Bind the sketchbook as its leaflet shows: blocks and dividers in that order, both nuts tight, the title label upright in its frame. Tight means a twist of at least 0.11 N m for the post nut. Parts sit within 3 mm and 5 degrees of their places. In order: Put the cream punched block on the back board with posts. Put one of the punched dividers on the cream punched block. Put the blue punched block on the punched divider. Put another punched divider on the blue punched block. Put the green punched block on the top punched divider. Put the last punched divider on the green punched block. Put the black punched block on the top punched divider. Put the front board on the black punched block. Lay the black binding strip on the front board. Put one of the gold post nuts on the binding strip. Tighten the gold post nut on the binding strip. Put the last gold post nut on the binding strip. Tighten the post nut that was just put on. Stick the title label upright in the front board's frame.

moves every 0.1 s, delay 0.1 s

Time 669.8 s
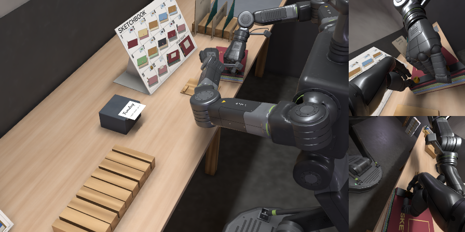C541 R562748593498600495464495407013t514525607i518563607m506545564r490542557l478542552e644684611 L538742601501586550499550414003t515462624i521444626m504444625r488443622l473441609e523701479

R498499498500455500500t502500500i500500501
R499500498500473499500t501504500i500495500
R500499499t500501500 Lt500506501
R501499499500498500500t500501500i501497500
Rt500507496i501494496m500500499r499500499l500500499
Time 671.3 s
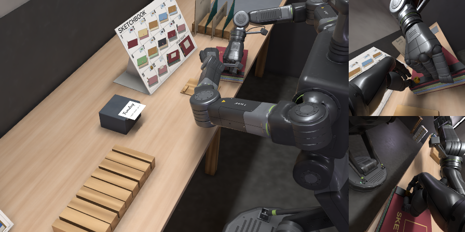C541 R562749593499600495464495407009t514529607i518562608m507544566r491540558l479540553e640685611 L538742601501586550499550414004t515463624i521444626m504444625r488443622l473441609e523700479

R499499499500518500500
R499499500500509500500
R498500500t510518490m500501499r499501499l500501499
hold
hold
Rt509517491i503484490r500501500
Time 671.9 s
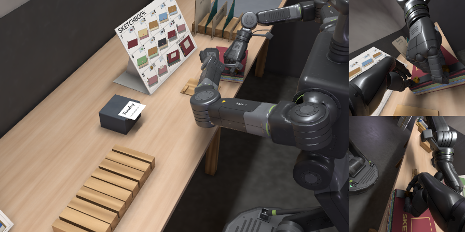C541 R562748593498600496445495417009t510529607i518562609m507544563r490541556l478541551e647683610 L538742601501586550499550414003t515462624i521444626m504444625r488443622l473441609e523701479

Rt505508497i501492496
R500500499t498500500i498500500r500499500
Rt497499500i494502500r500499500
Rt498497500i498502500
Rt499496501i499503500
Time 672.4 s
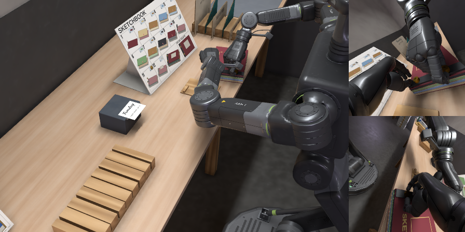C541 R562748593497600496444495417009t510529608i518563609m507545563r490541556l478542551e647683610 L538742601501586550499550414003t515462624i521444626m504444625r488443622l473441609e523701479

Rt502497500i500505500m500499503r500499502l500499501
Rt505500499i500503499m500500506r500499503l501498505
Rt506501499m500500506r500499507l500499504
R500498499500493500500t505501499m500500506l501498504e493497502
R500496499501483500500t504502499i500499499m500499506r500500506l500499505
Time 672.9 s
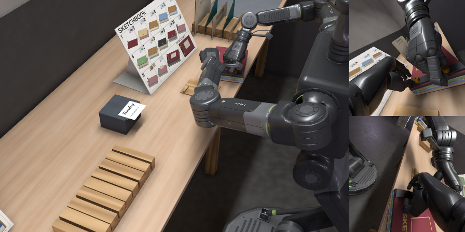C541 R562749593497600496444495417014t514526607i517567608m507544568r490540560l478540554e647683610 L538742601501586550499550414003t515462624i521444626m504444625r488443622l473441609e523701479

R499496499502473500500 Lt500507502
R499498498503466499500t501501500i500499500l500500503
R500499498503465499500t500501500i500498500
R500499499502468499500t500499500i500499500
R500500499502477499500t500501499i500499499 Lt500507501
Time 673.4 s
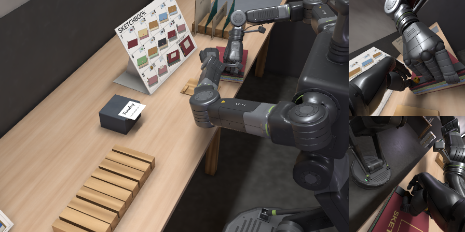C541 R562748593499600498488498401011t518528606i517566608m507543574r490540566l478539560e635685611 L538742601501586550499550414004t515462625i521444626m504444625r488443622l473441609e523701479

R500500499501488499500t500505498i501495498m500500498r500501498l501500498
R500500499501496499500t500501500i500500501m499500500r500501500l501500500
Rt500502500i500497500m500500499r500500499l500500499
Rt501507498i501494498m500500498r500500498l500501498
R501499499500500500500t501514494i502487493m500500497r500500497l500500497
